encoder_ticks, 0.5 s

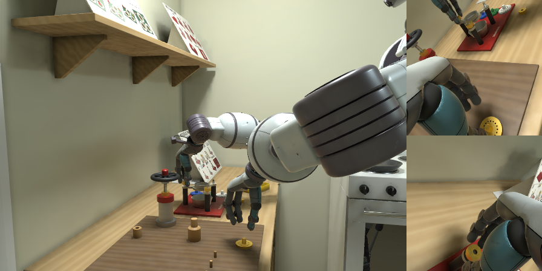R joints 74 21 -63 79 20 -99 90, 844 -119 116, -1 -1 -100, 68 -73 1, 33, tips 21 31 153, 33 84 155, 8 85 154. L joints 80 62 -94 129 34 -51 51, 528 152 86, 0 1 -100, -85 53 0, 40, tips 21 -28 153, 34 -88 154, 9 -88 154. Torso joints 525. Base. Camera 281 1089 457, 37 -92 -12, -93 -37 -1
2892,2289,1332,2941,2279,923,3071,33,21,31,153,33,84,155,8,85,154,2960,2759,980,3515,2435,1472,2630,40,21,-28,153,34,-88,154,9,-88,154,525,0,0,2048

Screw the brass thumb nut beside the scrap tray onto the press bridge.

2900,2432,1294,3023,2498,1316,2540,33,21,31,153,33,84,155,8,85,154,2959,2758,979,3514,2435,1472,2630,40,21,-28,153,34,-87,154,9,-88,154,525,0,0,2048
